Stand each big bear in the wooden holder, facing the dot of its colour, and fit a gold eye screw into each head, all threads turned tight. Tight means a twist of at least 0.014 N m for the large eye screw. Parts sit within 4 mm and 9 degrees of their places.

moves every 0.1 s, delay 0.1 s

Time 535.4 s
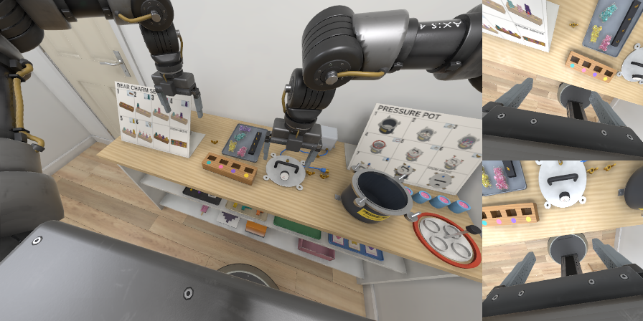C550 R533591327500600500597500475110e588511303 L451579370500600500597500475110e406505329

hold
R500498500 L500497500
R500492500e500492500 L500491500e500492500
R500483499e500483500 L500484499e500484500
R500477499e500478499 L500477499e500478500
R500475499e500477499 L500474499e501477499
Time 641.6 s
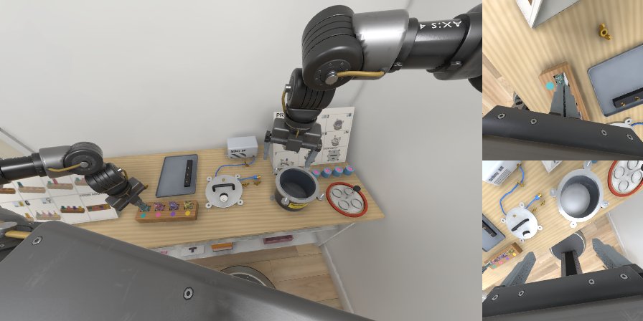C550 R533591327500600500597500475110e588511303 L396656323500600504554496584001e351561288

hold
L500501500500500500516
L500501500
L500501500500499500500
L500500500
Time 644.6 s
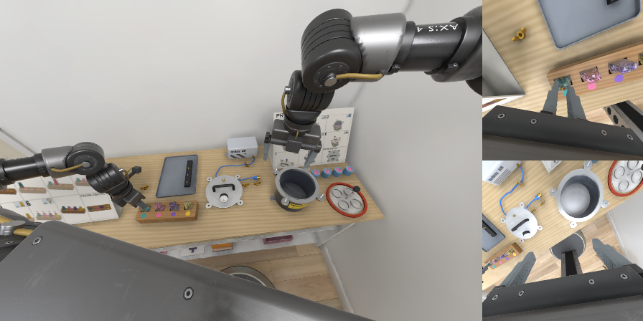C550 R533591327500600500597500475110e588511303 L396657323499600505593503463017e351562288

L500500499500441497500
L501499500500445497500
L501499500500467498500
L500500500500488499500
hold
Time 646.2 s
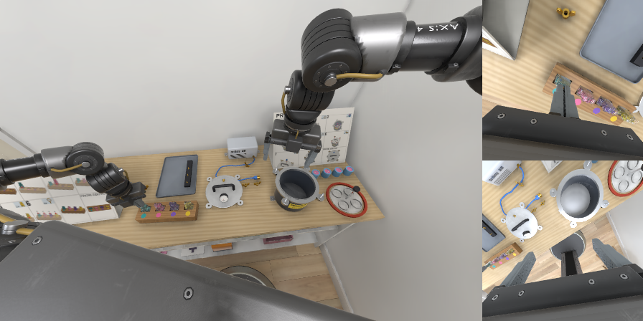C550 R533591327500600500597500475110e588511303 L396657323499600504597500523001e351562288

L500500499500558503500
L500500500500558503500
L500500500500558503500
L500500500500558503500
L500500500500558503500
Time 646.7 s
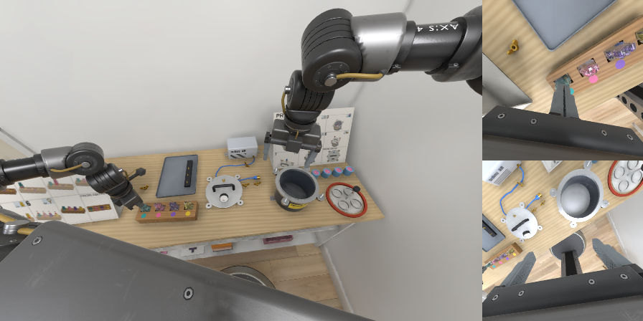C550 R533591327500600500597500475110e588511303 L396657323499600505574504432001e351562288

L500500501500558503500
L500500501500558503500
L500500500500558504500
L500500500500558504500
L500500500500558503500
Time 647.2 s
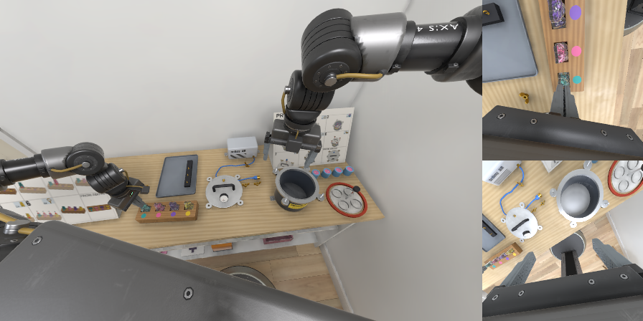C550 R533591327500600500597500475110e588511303 L396657323499600506463505407001e351563288

L501500499500558503500
L501500499500557503500e500497502
L501500500500556503500
L500500500500544502500
L499500499500532502500
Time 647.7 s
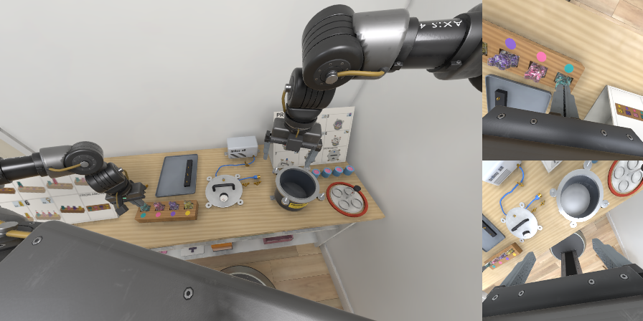C550 R533590327500600500597500475110e588511303 L396656323500600506401501486001e351561288

L500501500500526501500
L500501500500524501500
L500500500500524501500
L501500500500525501500
L500501500500525502500
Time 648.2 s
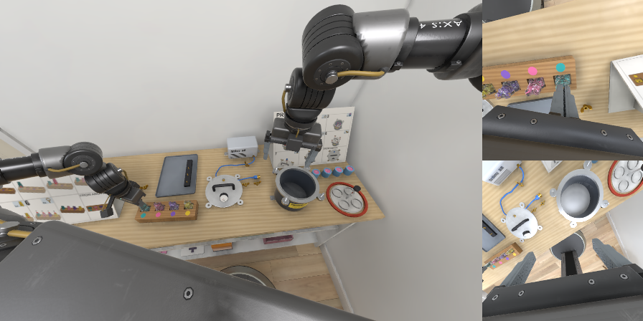C550 R533590327500600500597500475110e588510303 L396656323500600506405499530001e351561288

L500501500500524502500
L500501499499524501500
L500500500500495500500
hold
hold
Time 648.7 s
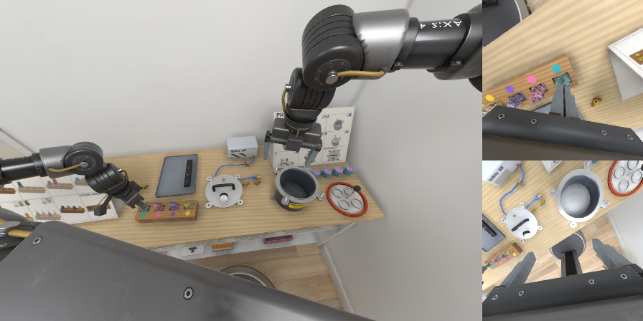C550 R533590327500600500597500475110e588510303 L396656323500600506415497552001e351561288

hold
hold
L500500500500500500516
hold
hold
hold
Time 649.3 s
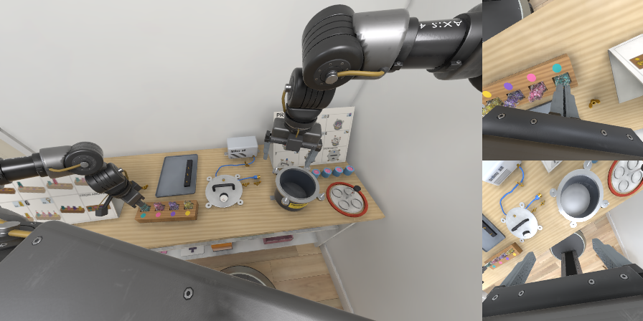C550 R533590327500600500597500475110e588511303 L396656323500600506414497551008e351561288

hold
hold
L500492499
L501484500500498499500
L503482508501486497500
L506486517502471494500
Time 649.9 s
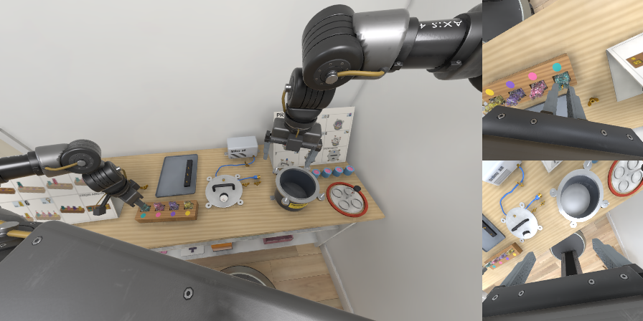C550 R533590327500600500597500475110e588510303 L396653323500600506414497550017e350559287

L509496525502461493500
L512505530502456492500
L514512531500453492500
L515515529498452493500
L516517528497453494500
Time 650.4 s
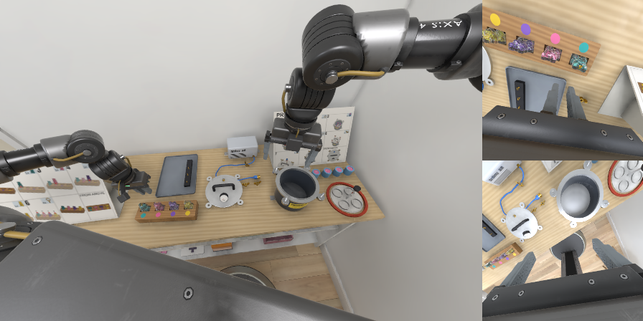C550 R533590327500600500597500475110e588510303 L401652336507599511402509481017e353563292

L516519528496452494500
L516519528496453495500e520522524
L516517528495453496500
L516513528495452496500
L516510527495452496500e524514524
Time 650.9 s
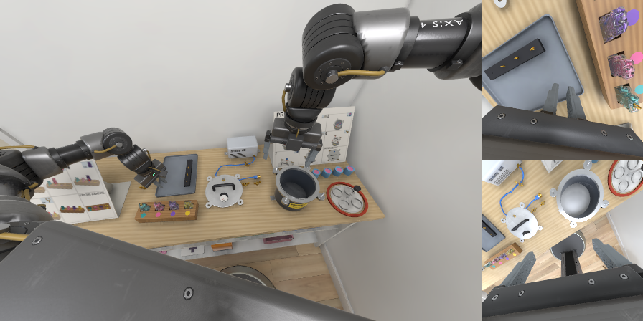C550 R533590327500600500597500475110e588510303 L409661351508599510455512412017e363576304

L516505527495453497500e524503526
L516500528495453497500e524495528
L516495528495453498500e523491528
L516492527495452498500e524488528
L516491526496453499500e526487527
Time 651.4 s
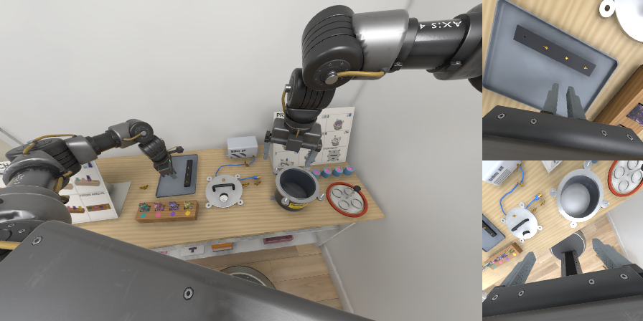C550 R533590327500600500597500475110e588510303 L418664366507600506541503409017e376577319

L516494525496454501500e529491524
L514498521496458502500e529495522
L512501517497462502500e527497518
L509504513498468502500e523499514
L508505509498474502500e520498511
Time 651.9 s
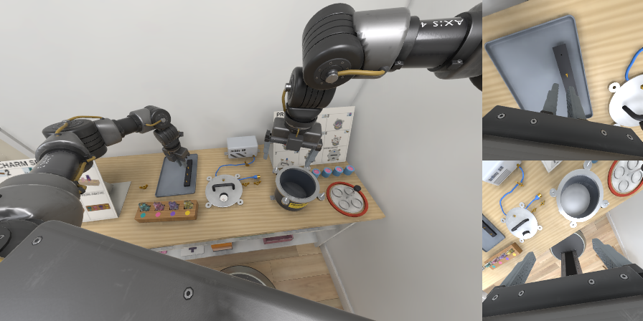C550 R533590327500600500597500475110e588510303 L426661379502600502595499468017e391573331

L505505505498481501500e515500508
L503503503499487501500
L501502501500493501500
hold
L500500500
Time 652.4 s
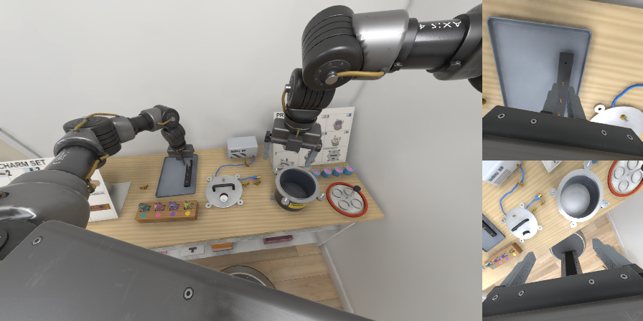C550 R533591327500600500597500475110e588511303 L429664382499600500600501501017e398574335

hold
hold
L501503500
L501506500499500500500
L500509500
L500510500
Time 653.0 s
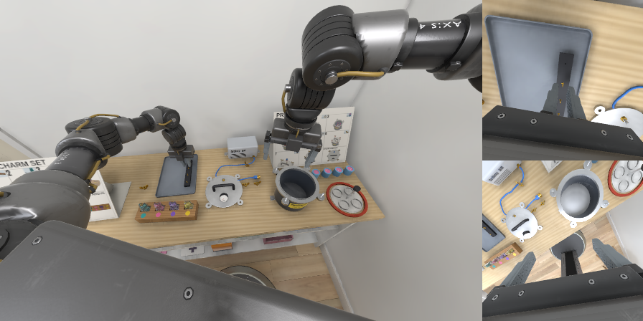C550 R533591327500600500597500475110e588511303 L429665382499600500600501501017e399575335

L501509500
L501508501
L500506500
L500504500
L500502500
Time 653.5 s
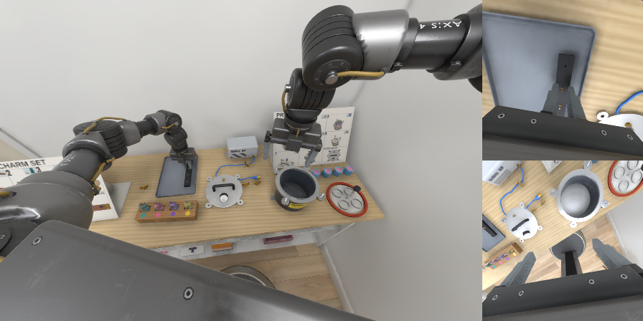C550 R533591327500600500597500475110e588511303 L429670382499600499600501501017e401577335

hold
hold
hold
L500500500500500499483
hold
hold
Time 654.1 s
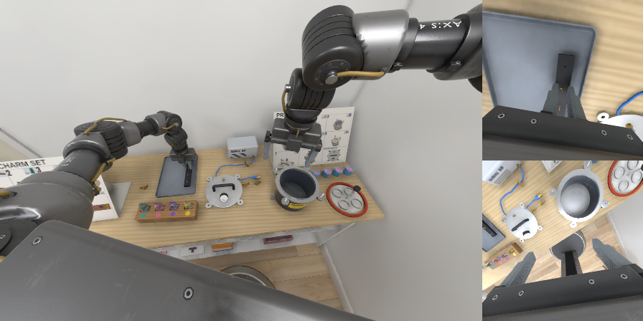C550 R533591327500600500597500475110e588511303 L429671382500600499600500501017e401577335

hold
hold
hold
hold
hold
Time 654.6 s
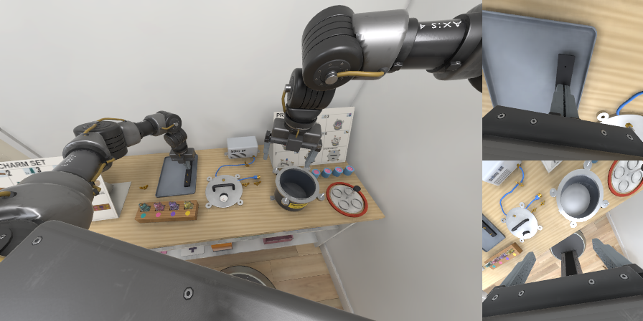C550 R533591327500600500597500475110e588511303 L429671382500600499600500501001e401578335

L500496500
L500491499
L500486497501500499500
L499483493502501497500
L495481484504502495500
L491480474505503493500
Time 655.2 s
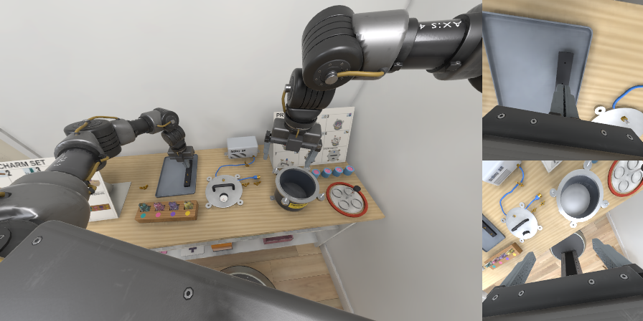C550 R533591327500600500597500475110e588511303 L429666381501600500600499501001e396575333

L488481463504503493500
L487483455504503493500
L486485449503503495500e453486461
L485485447502503497500e460483463
L484485446500503499500
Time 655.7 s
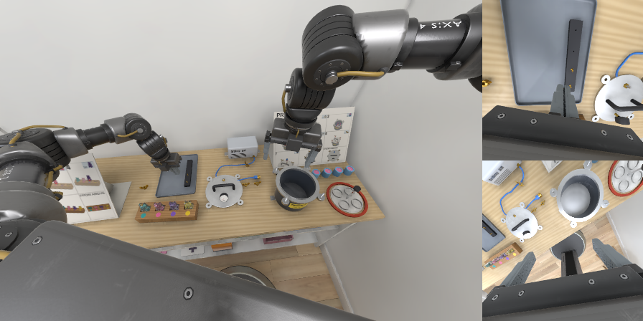C550 R533591327500600500597500475110e588511303 L424657364512599508599488495001e371570316

L484486446499503501500
L485488451498503504500
L488492457498503505500
L490498463498503506500
L492503469498503507500
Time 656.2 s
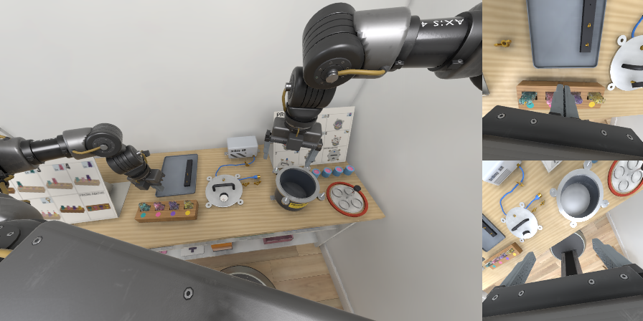C550 R533590327500600500597500475110e588510303 L415648335509599508599491489001e357562301

L494507479498502507500
L496508487498501506500
L498505493
L500502497
hold
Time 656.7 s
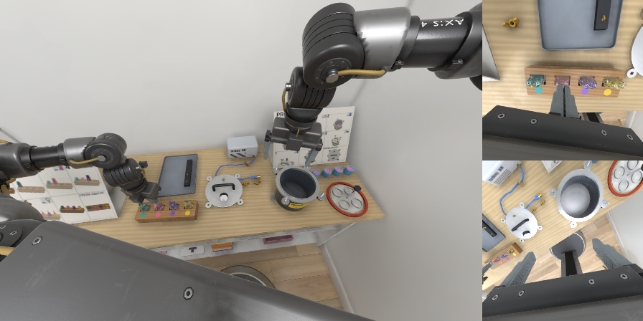C550 R533590327500600500597500475110e588510302 L412651324499600505599501486001e358564301

hold
hold
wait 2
L500502500
L500503500
L500503499
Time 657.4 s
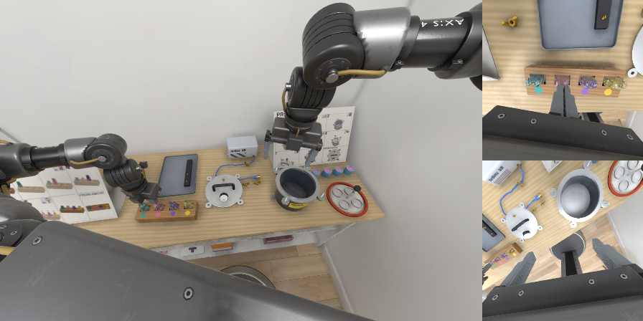C550 R533590327500600500597500475110e588510303 L412652324499600505599501486001e358564301

L500503499
L500504500
L500504500
L500505500
L500505500
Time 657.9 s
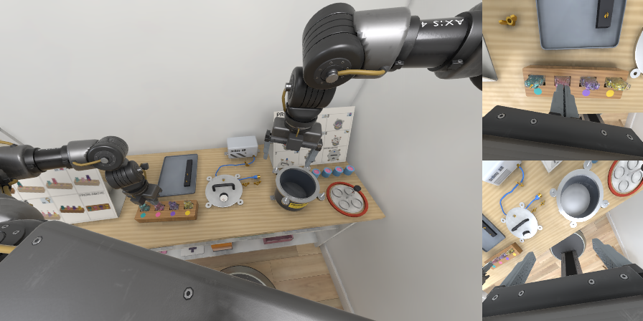C550 R533590327500600500597500475110e588510303 L412654324499600505599501486001e358565301

L499504500
L499503500
L500500499
hold
hold
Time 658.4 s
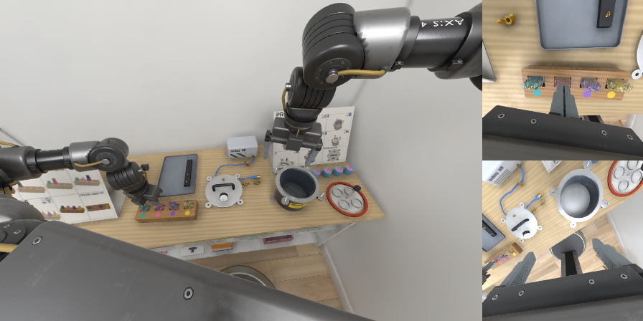C550 R533590327499600500597500475110e588510303 L411655324499600505599501486001e358565301

L500500500
hold
hold
L500498500
L500497500
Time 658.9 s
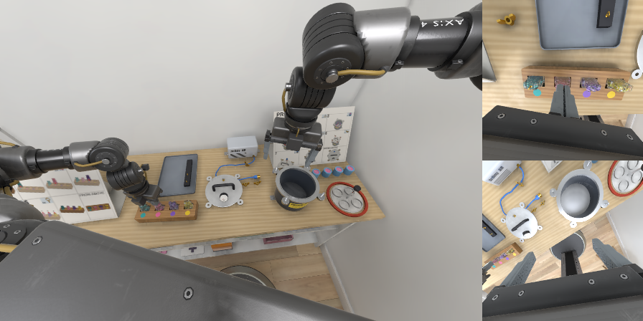C550 R533590327500600500597500475110e588510303 L412655324499600505599501486001e358565301

hold
hold
hold
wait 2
L500501500500523501500
L500502499500546503500
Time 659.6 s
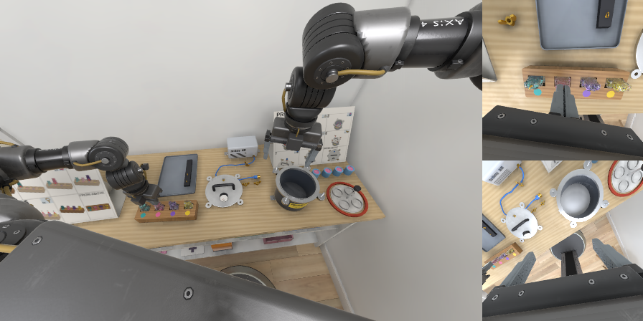C550 R533590327500600500597500475110e588510303 L412654324499600505599501486001e358565301

L500502499500555503500
L500500500500555503500
L500500500500556503500
L500500500500555503500
L500500500500555503500
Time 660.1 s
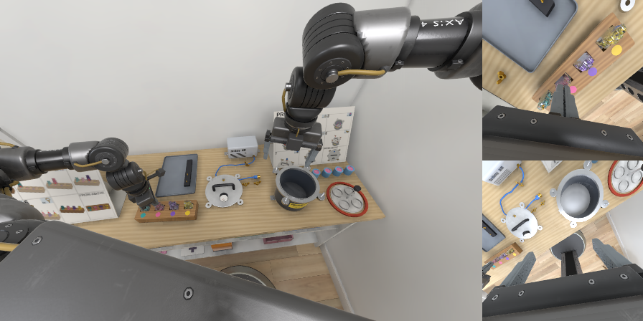C550 R533590327500600500597500475110e588510303 L411655323500600506545505411001e358566301

L500500499500555503500e500497501
L500500499500555503500
L500500500500555503500
L500500500500555503500
L500500500500555503500
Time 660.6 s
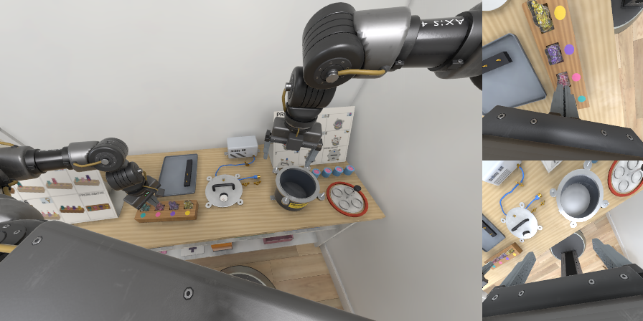C550 R533590327500600500597500475110e588510303 L411655323500600506446505416001e358565301

L500500500500555503500
L500500500500555503500
L501500500500555503500
L501500500500555503500e501498502
L500500500500556503500e500497501
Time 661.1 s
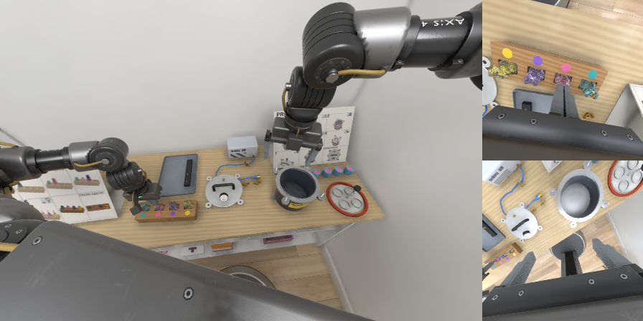C550 R533590327500600500597500475110e588510303 L411655324500600505400500503001e358566301

L500500500500556503500e500498501
L500500499500555503500
L500500500500555502500
L500500500500555503500
L500500500500555503500
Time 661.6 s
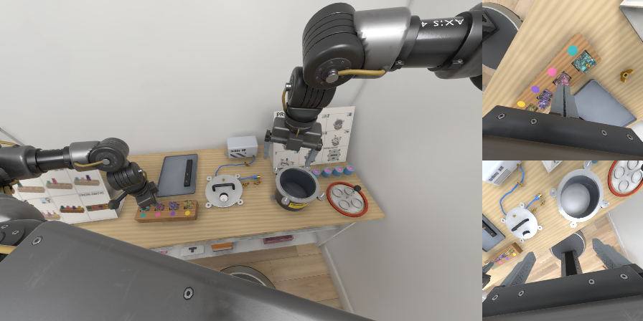C550 R533590327500600500597500475110e588510303 L411655324500600505453496588001e358565301

L501500500499555503500
L500500500499556503500
L500500499500556503500
L500500499500551502500
L500500499500532501500
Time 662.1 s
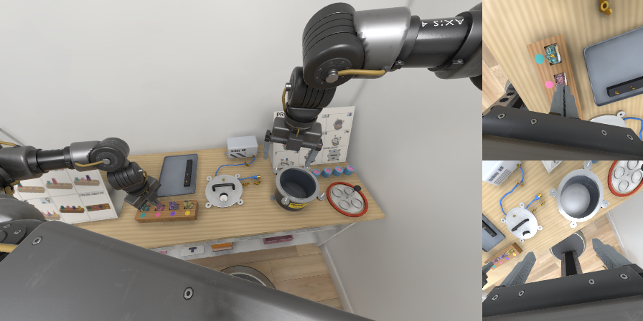C550 R533590327500600500597500475110e588510303 L411655324499600505552496585001e358566301

hold
hold
hold
L500500500499501501516
hold
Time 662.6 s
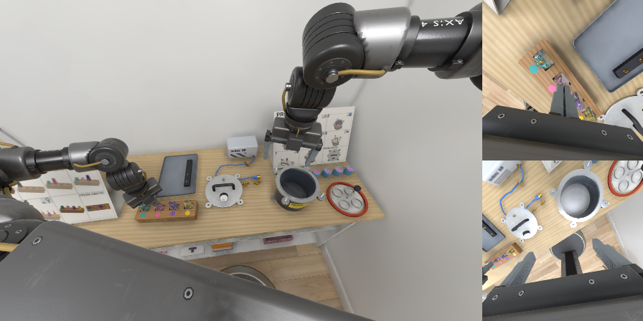C550 R533590327500600500597500475110e588510303 L411655324500600505574497567001e358566301

L500500500500500500500
hold
L500500500500487499500e500497501
L500500500500464498500e500497501
L501500500500447497500e500499500
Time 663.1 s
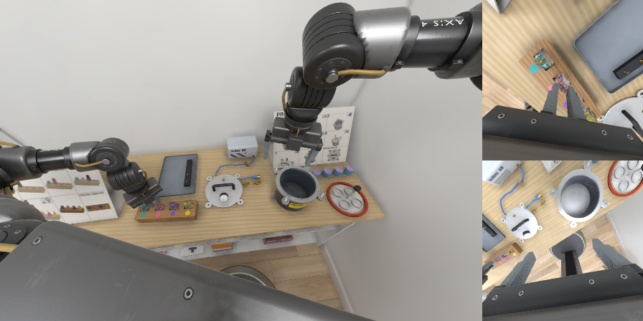C550 R533590327500600500597500475110e588510303 L411655324499600505570497572017e358565301

L501500499500442497500
L500500499500442497500
L500500500500442497500
L500500500500442497500
L500499500501442497500
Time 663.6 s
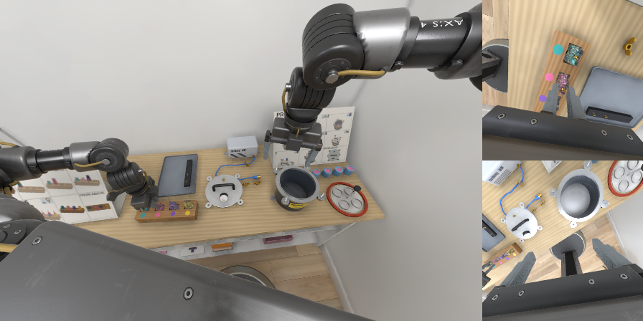C550 R533590327500600500597500475110e588510303 L411655324500600504473496596017e358566301

L500499500501443498500
L500500500500442497500e501498502
L501500500500442497500
L501499501500442497500
L500500500500455498500
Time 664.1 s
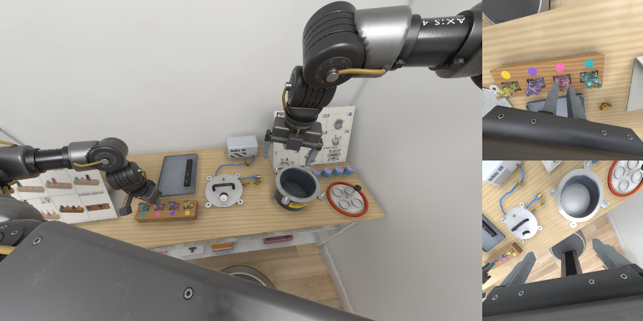C550 R533589327500600500597500475110e588510302 L411654324500600505402499520017e358565301

L500500500500478499500
L500500500
hold
hold
L500500500500500500483
hold
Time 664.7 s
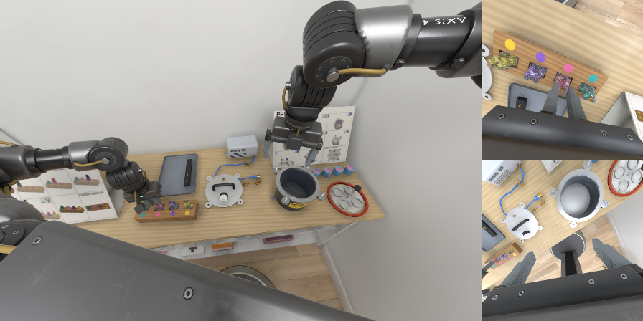C550 R533589327500600500597500475110e588510302 L411655324500600505402501479017e358565301

hold
hold
hold
hold
L500500500500514501500
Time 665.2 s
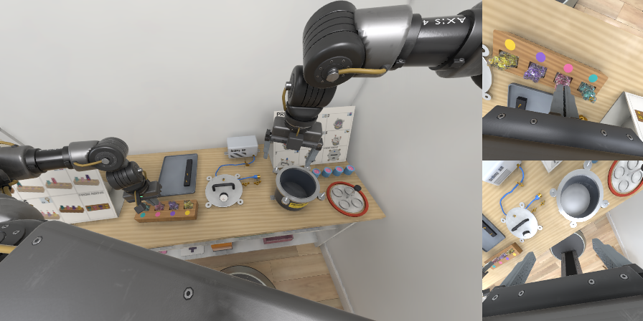C550 R533589327500600500597500475110e588510302 L411655324500600505402501479001e358565301

L500500499500537502500
L500500499500552503500
L500500500500557503500
L500500500500558503500
L500500499500558503500e500497500
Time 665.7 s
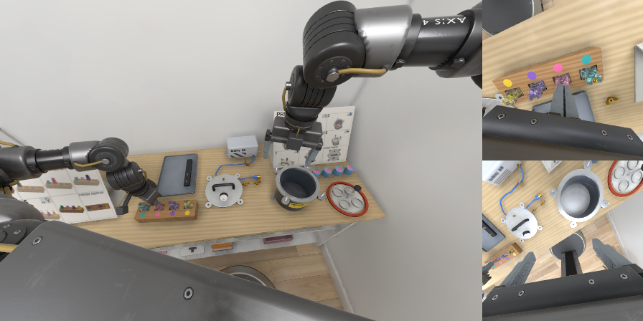C550 R533589327500600500597500475110e588510302 L411655324500600505416497554001e358565301

L500499499499559503500e501496502
L500500500499558503500
L500500500500558503500
L500499500500558503500
L500499500500558503500
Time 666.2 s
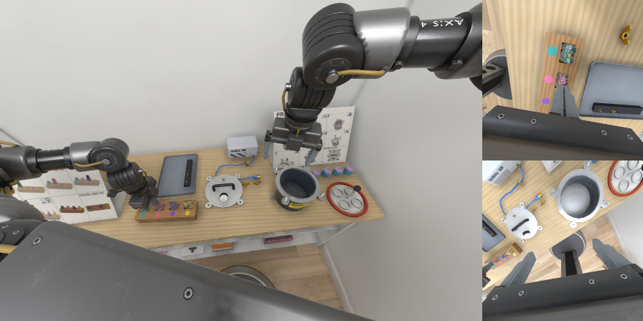C550 R533590327500600500597500475110e588510303 L411655324500600505510495599001e358565301

L501500500500558503500
L500500500500545502500
L500500500500521501500
hold
L501499499500501500500
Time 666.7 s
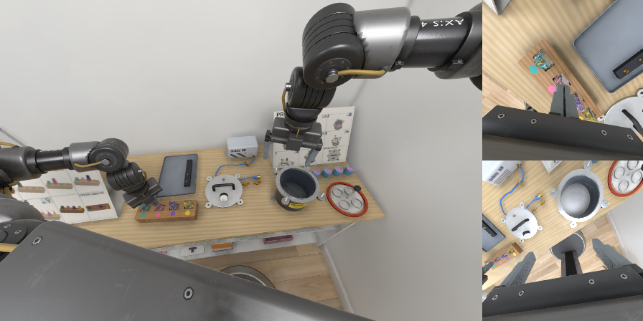C550 R533590327500600500597500475110e588510303 L411655324500600505574497567001e358566301

hold
L500500500
hold
hold
hold
L500499500500500500516
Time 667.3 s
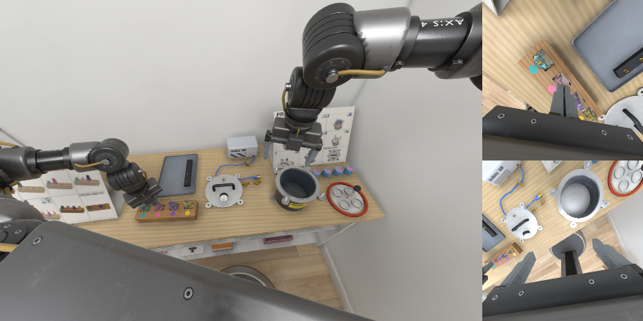C550 R533590327500600500597500475110e588510303 L411655324500600505575497566001e358566301

hold
hold
hold
L500500500500488500500
L500500500500465499500
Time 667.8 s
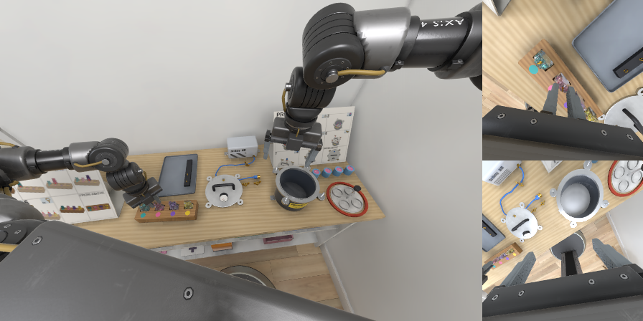C550 R533590327500600500597500475110e588510303 L411655324500600505573497568017e358566301

L500500500500448497500e501498501
L500500500500442497500e500497501
L500499500500441497500
L501500500500442497500
L500500500500441497500
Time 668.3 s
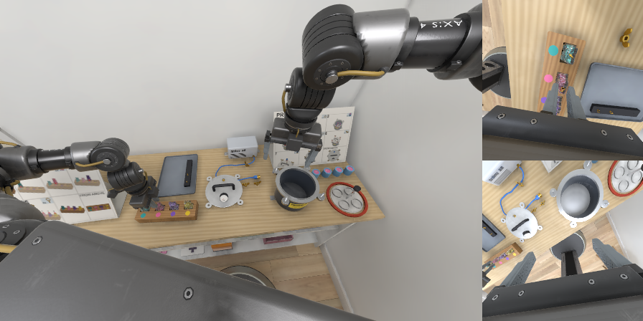C550 R533590327500600500597500475110e588510303 L411655324500600504484496599017e358566302

L500500500500441497500
L500500500501441497500
L500500500501441497500
L500500500500441497500
L500499500500441497500e500497501
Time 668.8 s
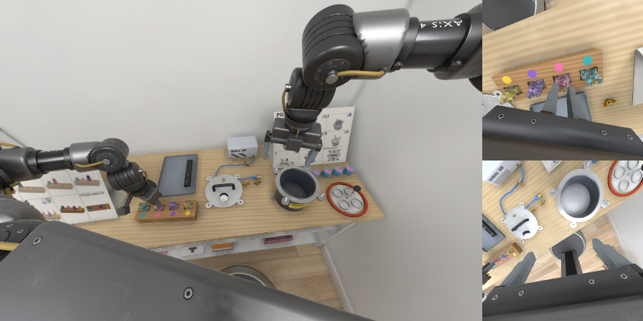C550 R533590327500600500597500475110e588510303 L411656324500600505405499530017e358566301

L500499500500441497500e500497501
L500500500500442497500e500499500
L500500499500442497500
L501500499500441497500
L501500499500441497500
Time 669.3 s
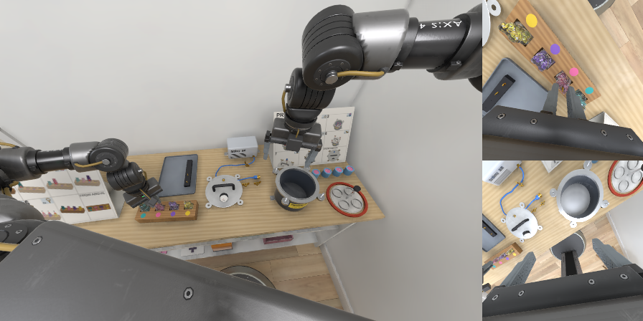C550 R533591327500600500597500475110e588511303 L411656323500600506430504428017e358566301

L501500500500441497500
L500500500500441497500
L500500500500441497500
L500499500500441497500e501498502
L500499500500441497500e501498503
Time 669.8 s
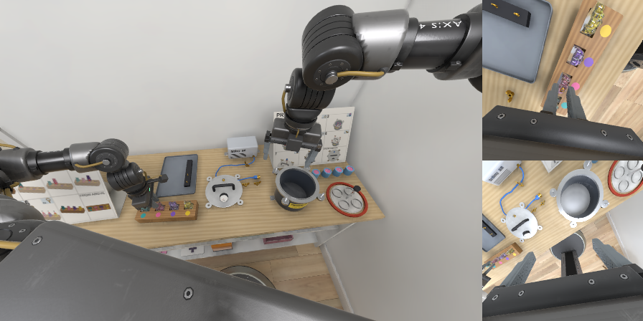C550 R533590327500600500597500475110e588511303 L411656323500600506534505406017e358567300

L501499500500441497500e501500502
L501500500500441497500e501501501
L500500500500441497500e501500501
L500500499500442497500
L500500499500452498500
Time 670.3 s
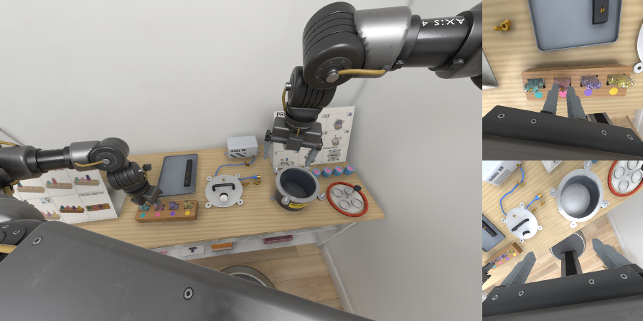C550 R533590327500600500597500475110e588510303 L412655324499600505599501488017e358565301

L500500500500476499500
hold
L500500500500499500500
hold
hold
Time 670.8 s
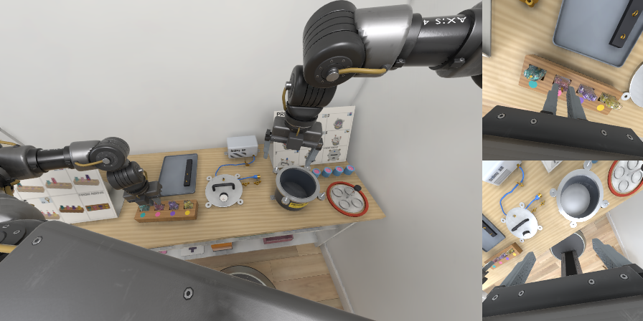C550 R533589327500600500597500475110e588510302 L412654324499600505598500521017e358565302

L500500500500501500483
hold
hold
hold
hold
hold
